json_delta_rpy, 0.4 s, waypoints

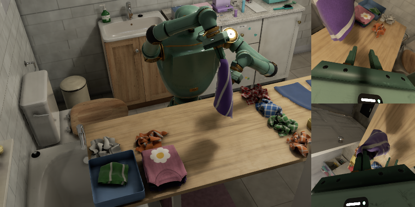R 594 -24 488, 50 21 -84, -60 -62 -50, 2. L 464 42 224, 36 -74 -56, -90 -44 0, 36. Base. Camera 1736 -583 1243, -77 16 -62, 26 96 -7

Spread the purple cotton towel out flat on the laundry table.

{"right": {"position": {"x": 3.6, "y": 13.5, "z": 0.0}, "rotation": {"roll": 9.3, "pitch": 5.6, "yaw": -13.5}, "grip": 0.03}, "left": {"position": {"x": 0.2, "y": -0.1, "z": 1.1}, "rotation": {"roll": 0.3, "pitch": -0.4, "yaw": 0.1}}, "base": {"forward": 0.3, "left": -0.1, "turn_left": 0.0}}
